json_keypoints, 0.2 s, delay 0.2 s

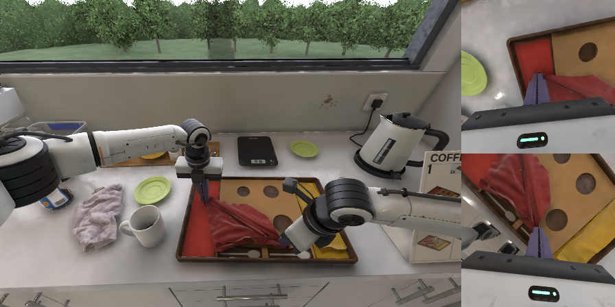R 382 -166 36, 21 15 -96, 57 -82 0, 2. L 543 63 30, 1 -1 -100, -10 -99 1, 2. Base. Head -3 39. Camera 156 -5 533, 78 -4 -63, -5 -100 0
{"right": {"points": [356.7, -184.6, 151.8, 376.2, -157.1, 36.1, 388.7, -175.3, 36.0]}, "left": {"points": [541.7, 64.0, 150.3, 541.7, 52.0, 30.5, 543.9, 73.5, 30.2]}, "base": [0.0, 0.0, 0.000], "head": [-0.053, 0.680]}

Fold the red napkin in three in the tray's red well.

{"right": {"points": [356.8, -183.5, 152.0, 368.8, -146.3, 36.0, 396.0, -185.9, 36.1]}, "left": {"points": [541.9, 64.2, 150.4, 542.3, 53.4, 30.5, 544.2, 73.3, 30.4]}, "base": [0.1, -0.1, 0.000]}
